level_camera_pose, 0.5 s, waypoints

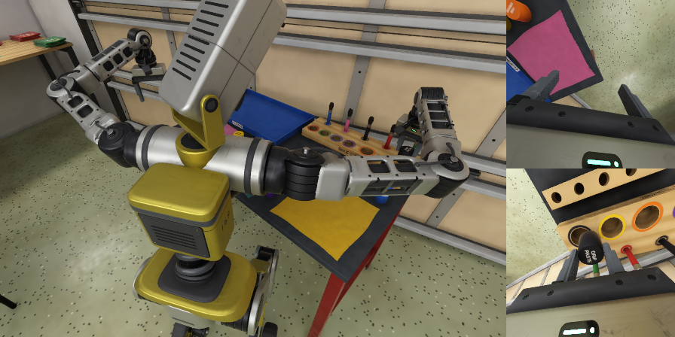R 519 541 691, 13 98 12, -66 0 76, 44. L -386 425 916, 0 100 0, -100 0 -9, 110. Base. Camera 648, -2 66 75, 100 3 0
R630635423513598512434500576044 L404606479500600500400500491110 B500500500

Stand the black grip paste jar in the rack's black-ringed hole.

R634639419513598511435500576038
